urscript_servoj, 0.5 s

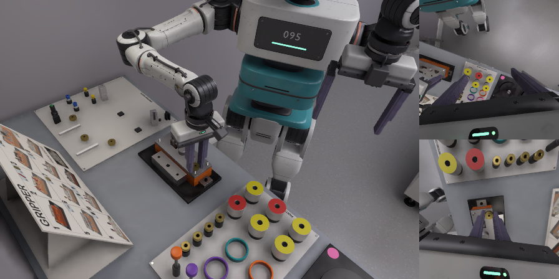R joints 80 37 -78 99 83 -97 -166, 471 -166 944, 0 0 -100, 71 -70 0, 23. L joints 135 37 -107 99 -54 96 -121, 407 167 1174, 0 0 -100, 0 100 0, 128. Torso joints 386. Base. Camera 1012 -13 1613, -69 -15 -71, -29 95 8
servoj([1.3891, 0.6529, -1.3530, 1.7221, 1.4437, -1.6985, -2.8897]) # right
rq_move(208) # right
servoj([2.3476, 0.6454, -1.8615, 1.7247, -0.9423, 1.6820, -2.1187]) # left
rq_move(0) # left
set_torso([0.386])
set_base([0.000, 0.000, 0.0000])

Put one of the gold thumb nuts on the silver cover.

servoj([1.3837, 0.6559, -1.3845, 1.7213, 1.4347, -1.6640, -2.8898]) # right
rq_move(255) # right
servoj([2.3486, 0.6457, -1.8611, 1.7247, -0.9417, 1.6828, -2.1186]) # left
